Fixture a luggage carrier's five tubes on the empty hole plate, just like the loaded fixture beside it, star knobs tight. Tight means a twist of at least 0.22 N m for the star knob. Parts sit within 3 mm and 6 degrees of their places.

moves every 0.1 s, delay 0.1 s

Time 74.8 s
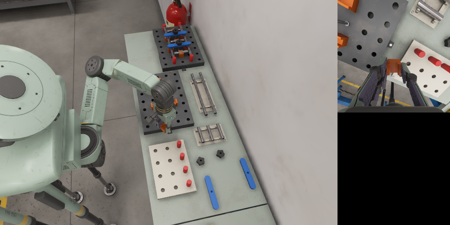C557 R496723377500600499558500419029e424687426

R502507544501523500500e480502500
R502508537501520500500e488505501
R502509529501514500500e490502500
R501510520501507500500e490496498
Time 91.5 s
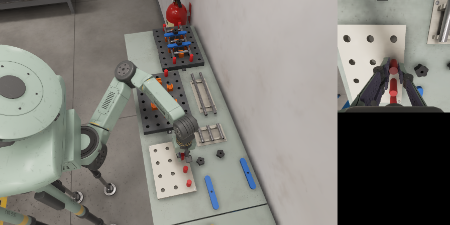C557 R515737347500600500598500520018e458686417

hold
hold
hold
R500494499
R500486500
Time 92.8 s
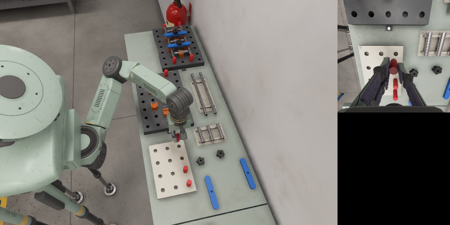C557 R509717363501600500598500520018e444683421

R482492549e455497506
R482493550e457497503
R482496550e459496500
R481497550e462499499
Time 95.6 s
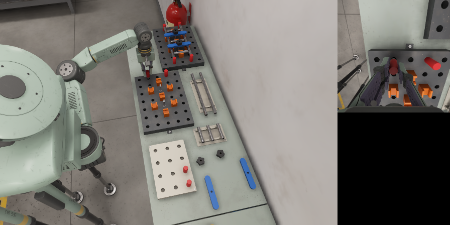C557 R473729462500600500598500520018e394690423

R500505500
R500505500
R500505500
R500505500
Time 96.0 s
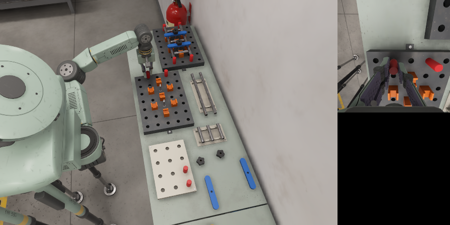C557 R473731462500600500598500520018e394691423

R500505500
R500505500
R500504500
hold
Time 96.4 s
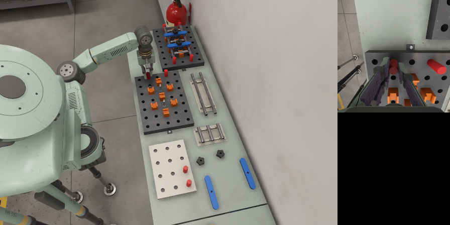C557 R473733462500600500598500520018e393692423

hold
R500501500500500500515
hold
hold
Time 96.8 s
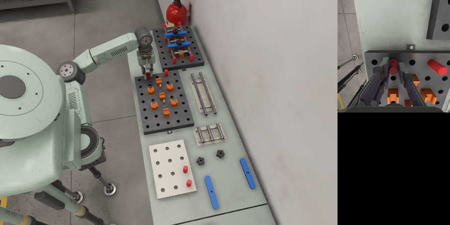C557 R473734462500600500598500520026e393693423

hold
hold
hold
R500494500
R500486499
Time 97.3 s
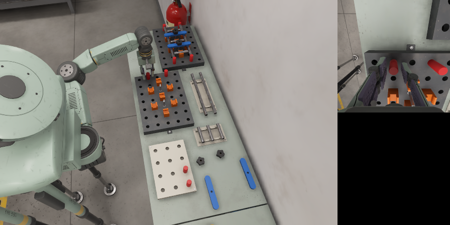C557 R473734462500600500598500520033e393692423

R501478496
R503474490
R509474476
R514479461
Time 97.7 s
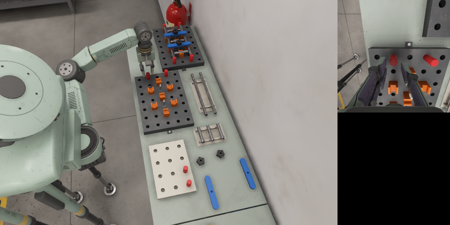C557 R473725460500600500598500520033e394688422

R516485453
R518489449
R519493447
R520496445e508488497
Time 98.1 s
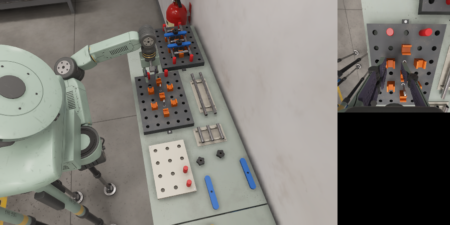C557 R480718441500600501598500520033e396683420

R519498446e513493501
R519498446e517498504
R519500447e521501506
R519501446e525499505
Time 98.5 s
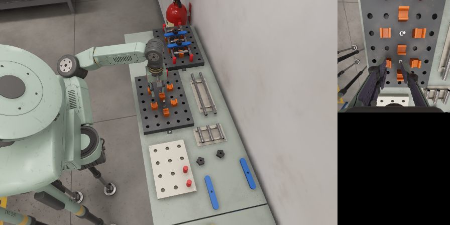C557 R489716414500600501598500520033e404679421

R519502446e530501505
R519502447e534502505
R519503447
R519504446e539497500
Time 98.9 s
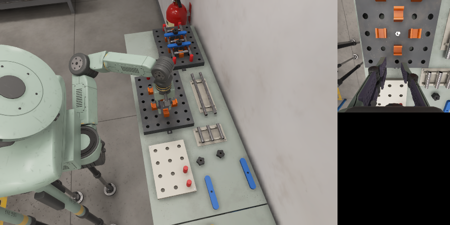C557 R496717394500600501598500520033e414679422

R519505447e544501499
R519505448e543497495
R519505447e543492490
R518506447e549500489
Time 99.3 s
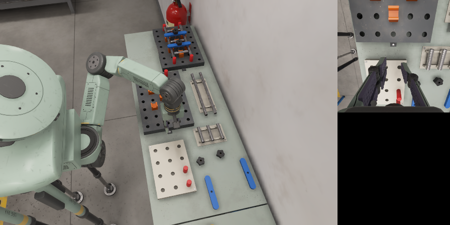C557 R506719367500600501598500520033e437676419

R518507448e550502486
R518509450e549504484
R516509455e547509483
R514509461e537505483
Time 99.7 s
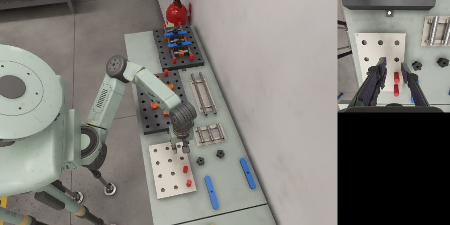C557 R512722347500600501598500520033e455676414

R511509470e526501485
R508509478e518501489
R505511488e510503495
R502511496e503504500
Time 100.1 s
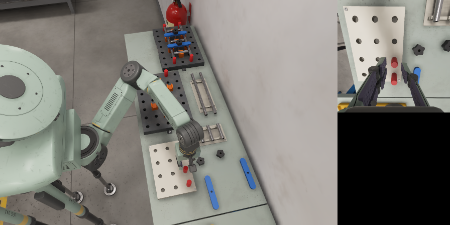C557 R517726333500600501598500520033e468678407

R500506500e500503502
Re499501501
R500500500
hold
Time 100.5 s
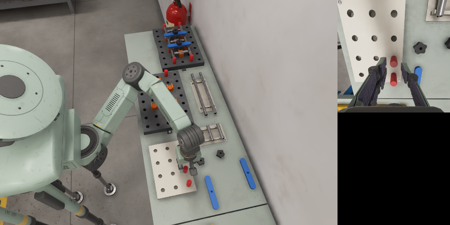C557 R518729332500600500598500520033e468679407

R500501500
R501506500
R501512500
R500515500
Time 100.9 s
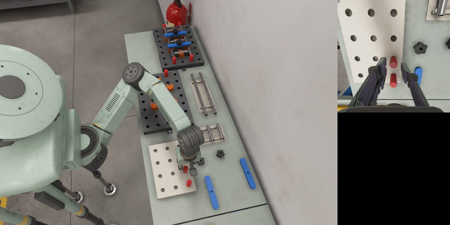C557 R518732332500600500598500520033e469680408

R500514500
R500510500
R500506500
hold
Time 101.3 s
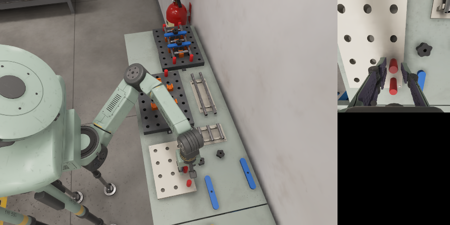C557 R518736332500600500598500520033e469682408

hold
R500500500500500500467
hold
hold
hold
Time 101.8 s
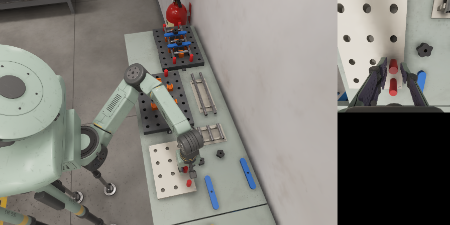C557 R518737332500600500598500520024e469682408

hold
hold
hold
hold
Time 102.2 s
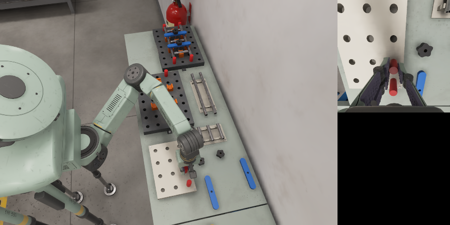C557 R518737332500600500598500520018e469682408

hold
hold
R500493500
R500485501
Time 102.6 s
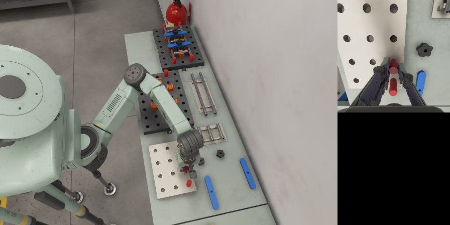C557 R518736332500600500598500520018e469682408

R499475505
R499467512
R498466527
R496473541
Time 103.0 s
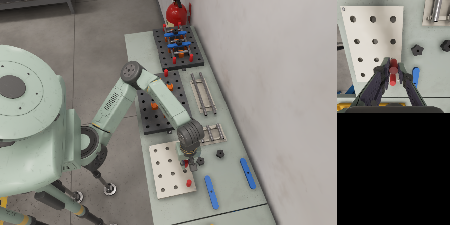C557 R518723338501600500598499520018e464678410

R494481550
R494488554
R495495554
R495499555
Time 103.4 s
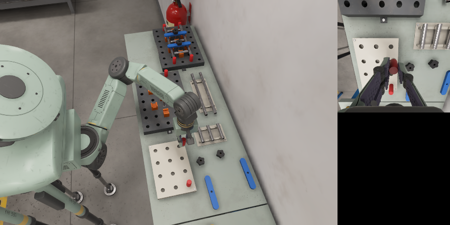C557 R515717358500600500598500520018e453680417

R494503555e468512515
R494507553e464500509
R495512548e468500507
R496514541e477508507
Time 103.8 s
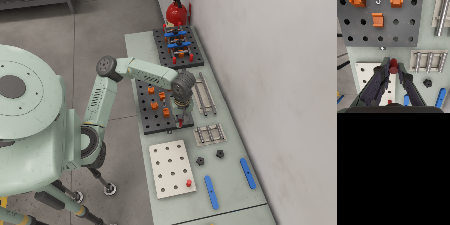C557 R513720384500600500598500520018e435685424

R497517529
R498518519
R500515508e494504502
R500512502e495498500
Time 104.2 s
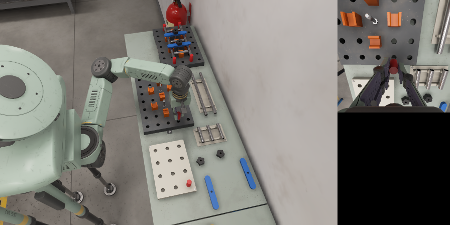C557 R512727393500600500598500520018e431689426

R500506500e497497500
R500501500e499499500
hold
hold
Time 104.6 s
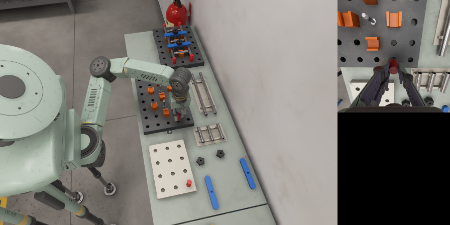C557 R512729393500600500598500520018e430688426

hold
R500501499
R500502499
R500504500
R500505500
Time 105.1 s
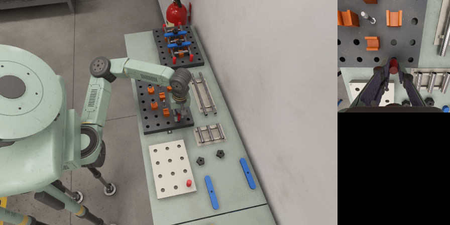C557 R512730393500600500598500520018e430689426

R500505500
R500505500
R500505500
R500505500
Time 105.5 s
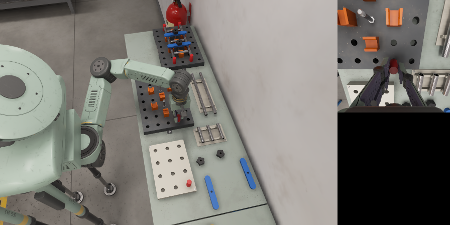C557 R512732393500600500598500520018e430690426

R500505500
R500504500
hold
hold
R500501500500500500515
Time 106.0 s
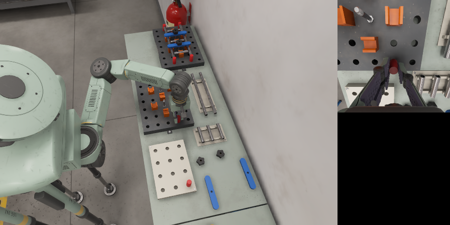C557 R512734393500600500598500520018e430691427

hold
hold
hold
hold
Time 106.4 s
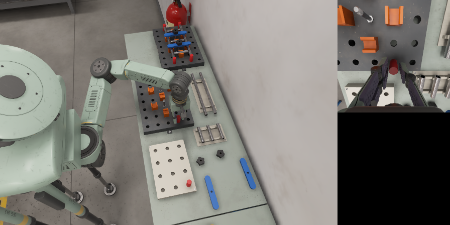C557 R512734393500600500598500520030e430691427

hold
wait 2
R500494500
R500488500
R500481498
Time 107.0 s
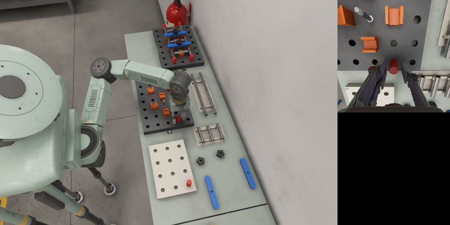C557 R512733393500600500598500520033e430690426

R501476494
R502478481
R504481467
R505486457
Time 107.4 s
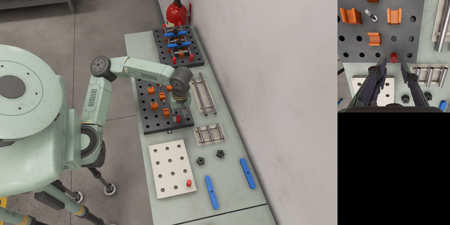C557 R512723387500600500598500520033e434684424

R506491452
R506496450
R506498449
R506500449
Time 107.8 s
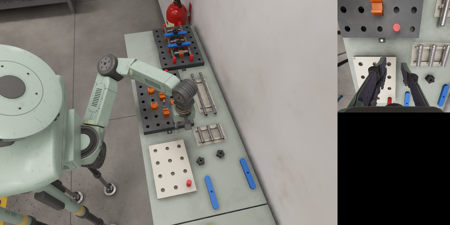C557 R515719369500600501598500520033e443679420

R507501448e537500486
R506503450e539503484
R506505449e537499480
R506506450e540506479
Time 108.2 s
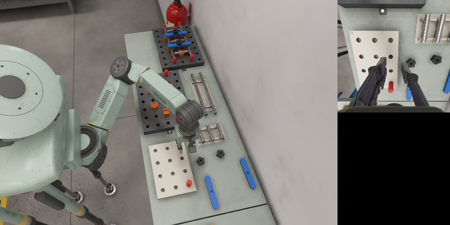C557 R518720343500600501598500520033e462676410

R506507453499500500500e538508478
R505509458
R504509467
R503509475
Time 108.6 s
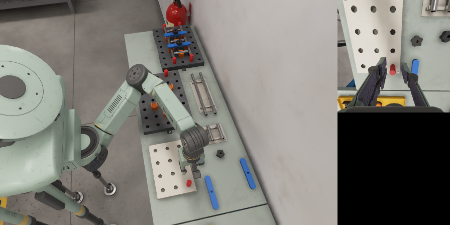C557 R520723326500600501598500520033e474677402

R502511483e515510492
R501511491e513517498
R501510497e509516501
R500506500e504509501
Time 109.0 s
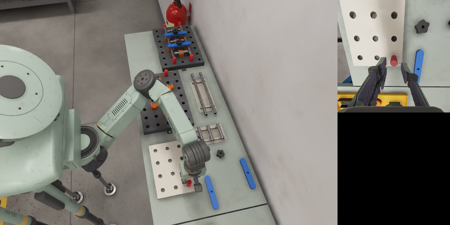C557 R521728317500600500598500520033e481681398

hold
hold
hold
hold
R501506500
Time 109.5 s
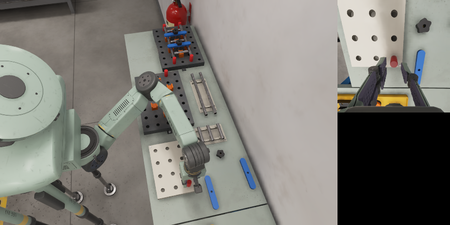C557 R521729317500600500598500520033e482683398

R501512500
R501515500
R500514500
R500509500
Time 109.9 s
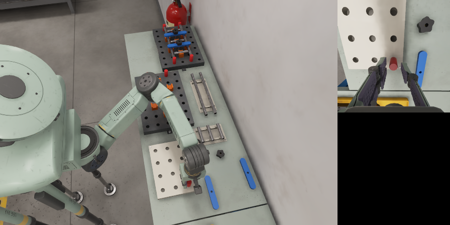C557 R521734317500600500598500520033e483685399

R500506500
hold
hold
R500499500500500500467
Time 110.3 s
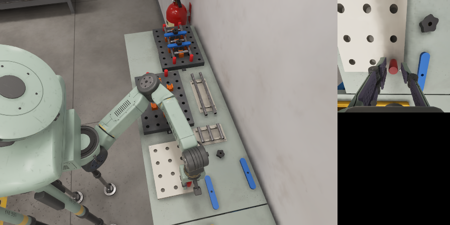C557 R521736317500600500598500520033e483686399

hold
R500500500
hold
hold
hold
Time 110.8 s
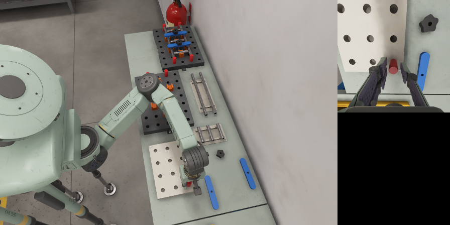C557 R521736317500600500598500520028e483686399

hold
hold
hold
hold
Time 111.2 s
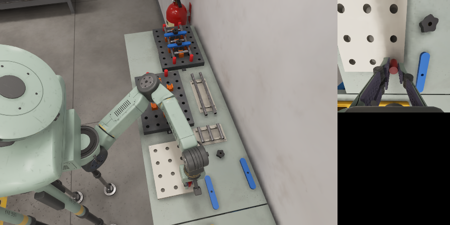C557 R521736317500600500598500520018e483686399

hold
hold
R500494500
R500487500
